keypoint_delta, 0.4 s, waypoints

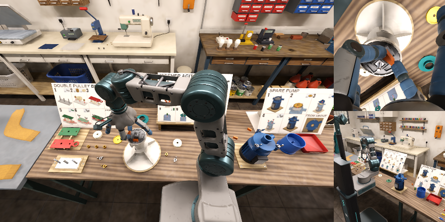R -176 526 334, 0 100 0, 3 0 100, 18, tips 0 -19 157, 99 0 156, 0 18 157, -98 0 156. Base. Head 3 49. Camera 764, 0 75 66, 100 0 0

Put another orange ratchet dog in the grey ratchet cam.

R501510511500497495499501465t500514493i500500500m500479488r499500500 B500500500 E501500
